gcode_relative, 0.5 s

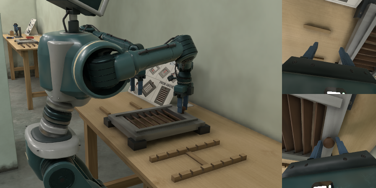R 534 1 870, 0 1 -100, 90 44 0, 44. L 410 235 914, 0 0 -100, 0 -100 0, 70. Base. Camera -291 -1083 1344, 46 84 -29, 88 -48 1

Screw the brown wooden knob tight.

T1 G91 G1 X-0.1 Y0.6 Z-0.6 A-0.2 B-0.3 C59.1 S43.5
